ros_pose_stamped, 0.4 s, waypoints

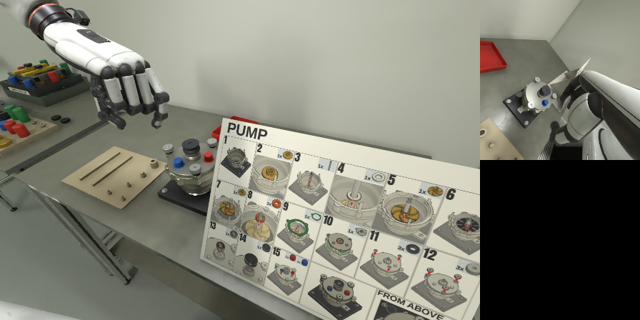R 503 86 1094, -13 -6 -99, 3 -100 6, 38, tips 20 26 167, 22 109 170, 9 62 105, -14 57 94, -30 55 84. Camera 136 -216 1321, 76 17 -63, 18 -98 -5
pose: {position: {x: 0.5025, y: 0.0860, z: 1.0938}, orientation: {x: 0.997, y: 0.011, z: -0.067, w: 0.029}}
gripper: {position: 0.0381}
thumb: {thumb_x: 0.0197, thumb_y: 0.0257, thumb_z: 0.1674}
index: {index_x: 0.0215, index_y: 0.1086, index_z: 0.1697}
middle: {middle_x: 0.0089, middle_y: 0.0615, middle_z: 0.1052}
ring: {ring_x: -0.0141, ring_y: 0.0568, ring_z: 0.0937}
little: {little_x: -0.0300, little_y: 0.0553, little_z: 0.0842}

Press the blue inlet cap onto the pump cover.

pose: {position: {x: 0.5053, y: 0.1175, z: 1.1038}, orientation: {x: 0.997, y: 0.012, z: -0.070, w: 0.027}}
gripper: {position: 0.0455}
thumb: {thumb_x: 0.0215, thumb_y: 0.0177, thumb_z: 0.1756}
index: {index_x: 0.0214, index_y: 0.1173, index_z: 0.1780}
middle: {middle_x: 0.0088, middle_y: 0.0615, middle_z: 0.1053}
ring: {ring_x: -0.0141, ring_y: 0.0568, ring_z: 0.0939}
little: {little_x: -0.0299, little_y: 0.0558, little_z: 0.0837}
